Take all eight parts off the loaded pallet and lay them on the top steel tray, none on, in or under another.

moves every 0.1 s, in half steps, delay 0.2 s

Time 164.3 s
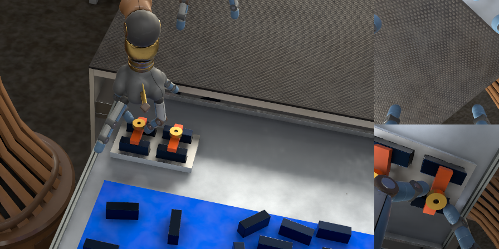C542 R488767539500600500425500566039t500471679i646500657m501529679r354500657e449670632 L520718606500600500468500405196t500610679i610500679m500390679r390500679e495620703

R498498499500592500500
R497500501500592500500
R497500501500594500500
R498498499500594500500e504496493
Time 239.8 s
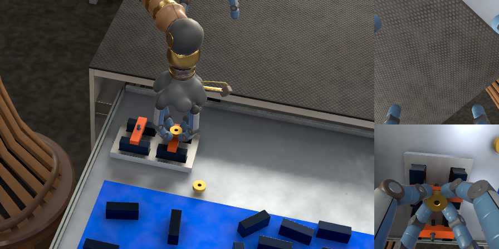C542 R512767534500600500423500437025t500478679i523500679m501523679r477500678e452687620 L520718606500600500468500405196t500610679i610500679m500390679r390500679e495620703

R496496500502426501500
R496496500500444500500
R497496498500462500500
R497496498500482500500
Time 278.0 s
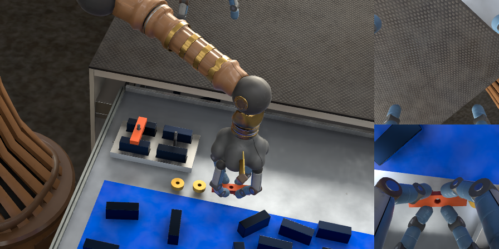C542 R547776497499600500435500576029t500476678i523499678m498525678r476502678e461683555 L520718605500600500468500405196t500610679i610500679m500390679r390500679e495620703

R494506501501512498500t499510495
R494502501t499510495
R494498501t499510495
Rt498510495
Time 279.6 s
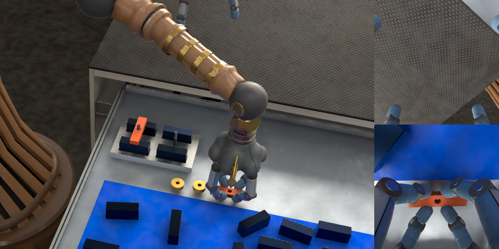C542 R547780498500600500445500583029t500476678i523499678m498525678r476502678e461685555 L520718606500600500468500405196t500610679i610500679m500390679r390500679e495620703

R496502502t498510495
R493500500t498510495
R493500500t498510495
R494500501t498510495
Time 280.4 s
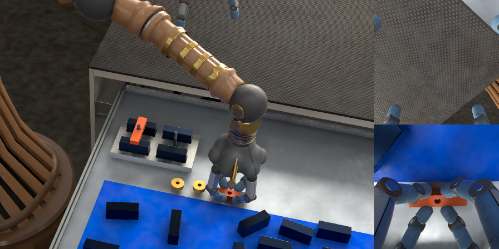C542 R547782498500600500444500583029t500476678i523498678m498524678r476502678e460686554 L520718605500600500468500405196t500610679i610500679m500390679r390500679e495620703

R493502500t498510495
R492496502t498510495
Rt498510495
R494496501t498510495
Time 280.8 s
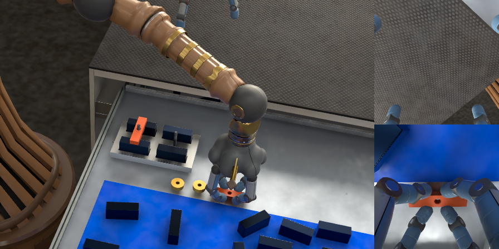C542 R547782498500600500444500583029t500476678i523498677m498524678r476502678e460687553 L520718606500600500468500405196t500610679i610500679m500390679r390500679e495620703

Rt498510495
Rt498510495
Rt498510495
R494498501t499505498i494504498m504494498r507496497
Rt500501500i499500500m500499500r501500500
Rt500499500i501500500m500501500r499500500
Rt500498500i502501500m500502500r498499500
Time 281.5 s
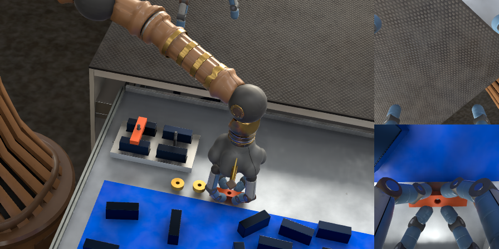C542 R546782498500600500445500583029t500476678i523498678m498525678r475502678e460687554 L520718606500600500468500405196t500610679i610500679m500390679r390500679e495620703

Rt500498499i503501499m501502499r498499499
Rt500497500i503501500m501503500r497499500
Rt500493500i508502500m502507500r493498500
Ri507502501m502507501r493497501
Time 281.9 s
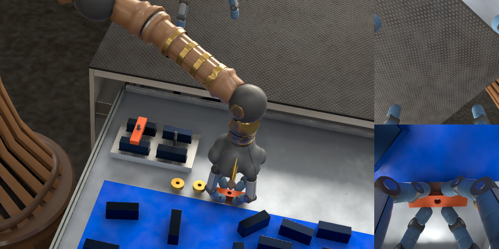C542 R547782498500600500445500583034t500473678i526498677m498527678r473503678e460687554 L520718606500600500468500405196t500610679i610500679m500390679r390500679e495620703

Rm501504501r496498500
Rm501502501
hold
hold
R494490501r499500501
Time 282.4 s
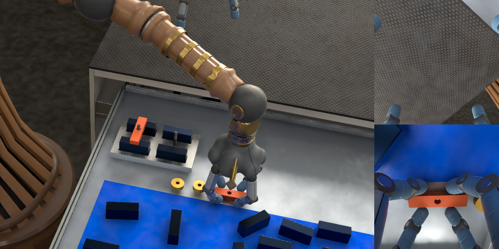C542 R547782498500600500445500583048t500467678i533500678m500534679r467501678e460687554 L520718606500600500468500405196t500610679i610500679m500390679r390500679e495620703

R494484501
R494474501
R494466501
R493454503
R489448507
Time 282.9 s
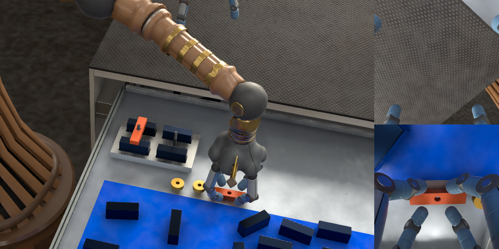C542 R546779498500600500445500583048t500467678i533500678m500534679r466501679e461685556 L520718605500600500468500405196t500610679i610500679m500390679r390500679e495620703

R474446519
R461448530
R448458539
R437470541
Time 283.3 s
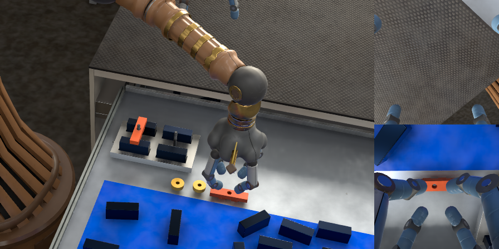C542 R544769500501600501445500583048t500467678i533500678m500534679r466501679e463680566 L520718605500600500468500405196t500610679i610500679m500390679r390500679e495620703

R433480544
R433486544
R436490543
R436492543
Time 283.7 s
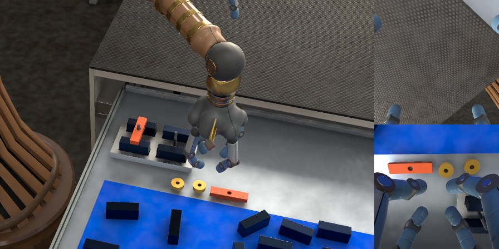C542 R532762509502600500445501583048t500467678i533500678m500534679r466501679e463676588 L520718606500600500468500405196t500610679i610500679m500390679r390500679e495620703

R436494543
R433498544
R434500542501498503500
R434500542e480514551
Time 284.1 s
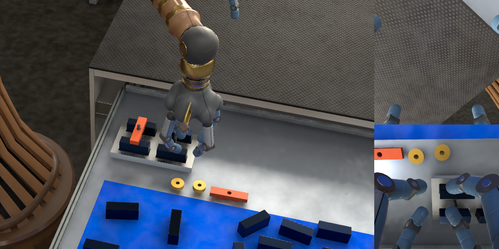C542 R520760517502600500445501583048t500467678i533500678m500534679r466501679e460674605 L520718606500600500468500405196t500610679i610500679m500390679r390500679e495620703

R434500542e478514552
R433502544e475504555
R434500542e476500551
R438500540
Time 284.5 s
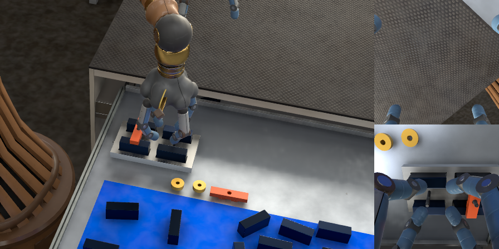C542 R504760528501600500444501583048t500467678i533500678m500534679r466501679e454675619 L520718606500600500468500405196t500610679i610500679m500390679r390500679e495620703

R447506533
R457516525
R472524516
R484528507
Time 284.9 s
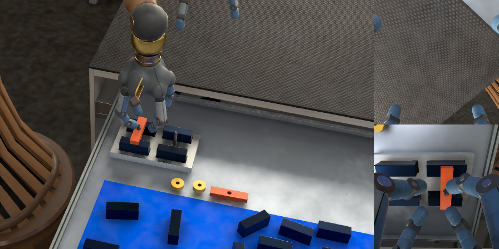C542 R491761537501600500444501583048t500467678i533500678m500534679r466501679e448675631 L520718606500600500468500405196t500610679i610500679m500390679r390500679e495620703

R493524500
R497516498
hold
hold
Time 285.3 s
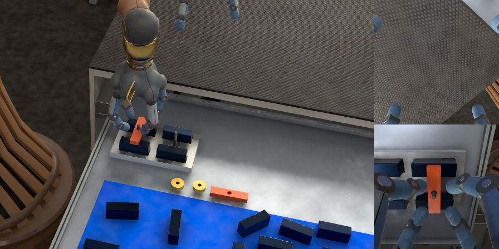C542 R488766539500600501444500583048t500467678i533500678m500534679r466501679e447678633 L520718606500600500468500405196t500610679i610500679m500390679r390500679e495620703

hold
hold
R498500499
R500500496
R500500496
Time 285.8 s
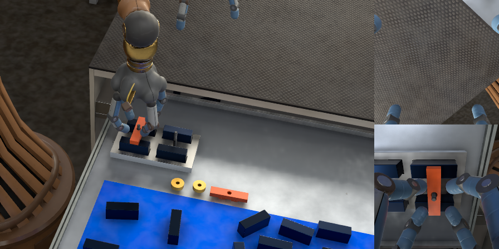C542 R488767539500600501444500583048t500467678i533500678m500534679r466501679e447678633 L520718606500600500468500405196t500610679i610500679m500390679r390500679e495620703

hold
hold
hold
R498502499
R501506498
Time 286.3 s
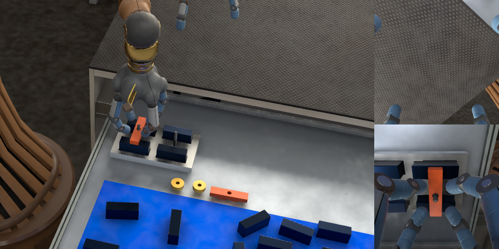C542 R488767538500600501444500583048t500467678i533500678m500534679r466501679e447678633 L520718606500600500468500405196t500610679i610500679m500390679r390500679e495620703

R501508498
R498508499
R498510499
R497508501500498500500
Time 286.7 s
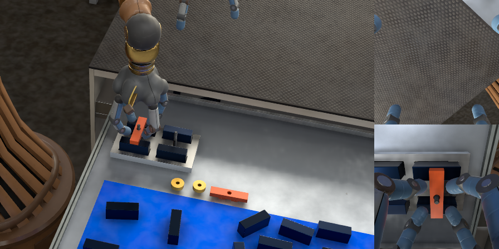C542 R489769538500600500444500583048t500467678i533500678m500534679r466501679e447679632 L520718606500600500468500405196t500610679i610500679m500390679r390500679e495620703

R497506501
R498506499
R498506499
R497498498r500499500
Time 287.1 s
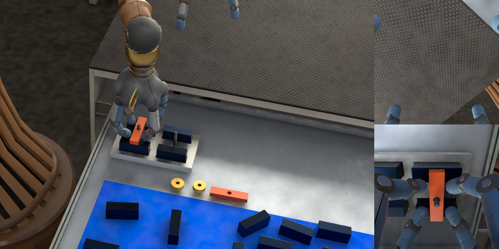C542 R489771539500600500443500582048t500467678i533500678m500534679r466501679e447680632 L520718606500600500468500405196t500610679i610500679m500390679r390500679e495620703

R497498498r500499500
hold
hold
hold
hold
